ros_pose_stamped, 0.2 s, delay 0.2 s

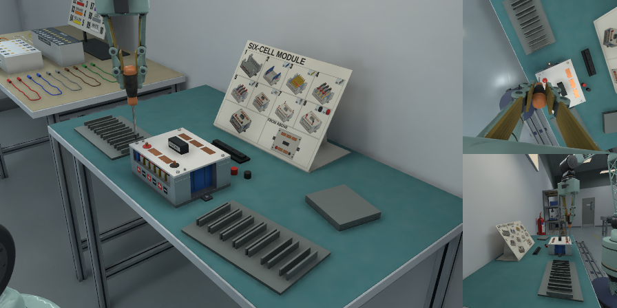R 394 -493 278, 0 0 -100, -50 -87 0, 28. Camera -680 3 668, 71 -53 -46, -60 -80 0
pose: {position: {x: 0.3936, y: -0.4926, z: 0.2775}, orientation: {x: 0.967, y: -0.256, z: 0.001, w: 0.002}}
gripper: {position: 0.0284}

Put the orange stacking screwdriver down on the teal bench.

pose: {position: {x: 0.3907, y: -0.4916, z: 0.2776}, orientation: {x: 0.999, y: 0.048, z: -0.001, w: 0.001}}
gripper: {position: 0.0142}
